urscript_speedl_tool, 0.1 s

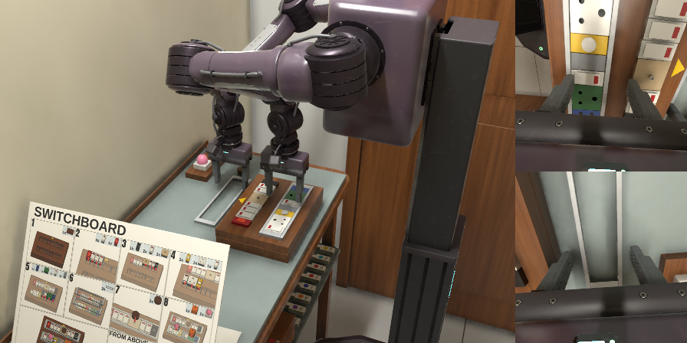R -81 880 1346, 0 100 -1, -92 0 39, 74. L 59 832 1215, 0 100 0, -92 0 38, 68. Base. Camera 935, -1 53 85, 100 1 0

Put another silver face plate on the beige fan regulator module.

speedl(in_tool([0.000, 0.000, 0.000, 0.00, 0.00, 0.00]), a=5) # right
rq_move(84) # right
speedl(in_tool([0.099, 0.101, -0.016, 0.00, 0.00, 0.00]), a=5) # left
rq_move(149) # left
set_base([0.000, 0.000, 0.00])
